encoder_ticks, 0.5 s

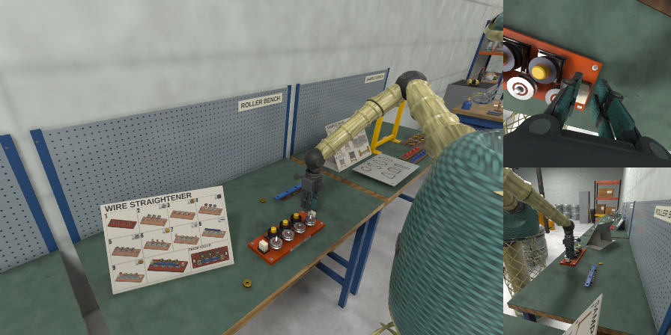R joints 139 66 12 126 -93 -54 66, 525 -429 87, 0 0 -100, -31 -95 0, 27. Torso joints 775. Base. Camera 290 603 808, 41 -79 -46, -88 -47 2
3627,2796,2181,3482,985,1435,2804,27,775,0,0,2048

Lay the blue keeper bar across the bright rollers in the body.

3647,2813,2192,3384,1062,1397,2304,47,774,0,0,2048
